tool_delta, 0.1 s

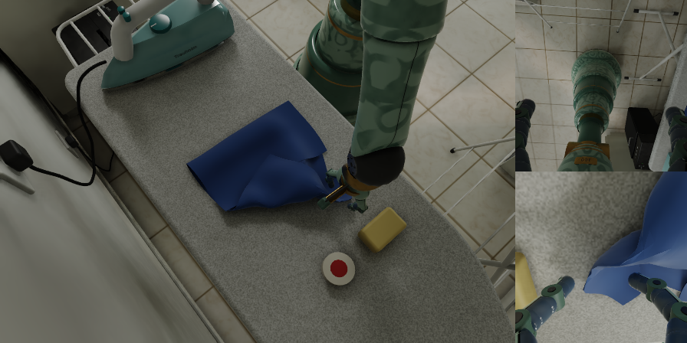R 143 613 190, -3 100 4, -64 -5 77, 36, tips 0 -23 97, 0 23 97. L 468 299 416, 0 100 0, -77 0 -63, 83, tips 0 50 96, 0 -49 97. Camera 1533, 1 94 35, 100 -1 0

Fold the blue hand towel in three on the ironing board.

R500501479500500500501t500500499i500500500 L500500500500500500500
